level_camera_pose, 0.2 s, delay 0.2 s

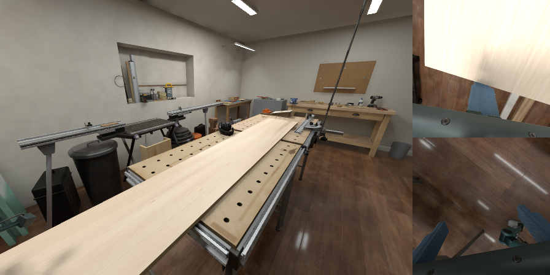R 484 268 71, 23 96 16, 18 12 -98, 110. L -505 450 216, -17 98 4, 77 16 -62, 0. Base. Head 11 20. Camera 457, 0 34 94, 100 0 0
R621567268523596516518512402110 L374613304483598504577516438000 B500500500 E500500

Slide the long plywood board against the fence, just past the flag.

L378612308484598507576517437000
